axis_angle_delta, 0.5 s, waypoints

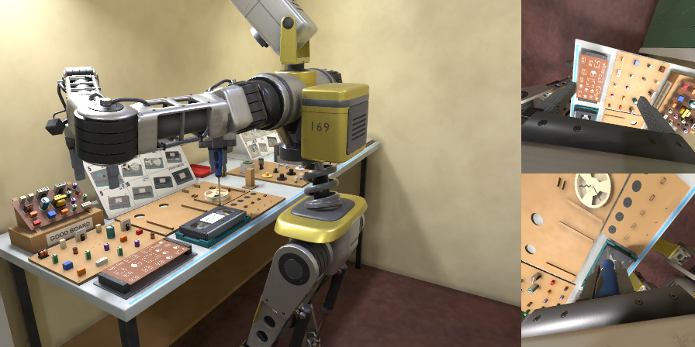R 316 -21 963, 2 -1 -100, -74 -68 -1, 25. L 334 383 1043, 0 0 -100, 100 -1 0, 110. Base. Camera -421 881 1304, 52 -80 -30, -84 -54 -2

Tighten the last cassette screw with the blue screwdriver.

right position: 0.0 0.0 -0.2; rotation: 0.03 0.02 1.00 6.9; gripper: 1.5
left position: 0.1 0.0 0.0; rotation: 0.18 0.98 -0.13 0.1
